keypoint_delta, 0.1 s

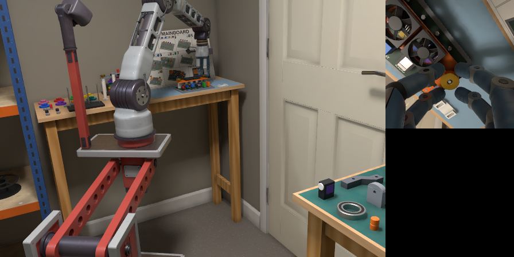R 37 356 1969, 0 100 0, 23 0 97, 12, tips 19 -13 146, 18 14 146, -18 14 146, -18 -14 146. Base. Camera 1272, -2 32 95, 100 6 0

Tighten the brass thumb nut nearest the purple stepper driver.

R500501500516500496483500505t500499500i500501500m500500500r500500500 B500500500
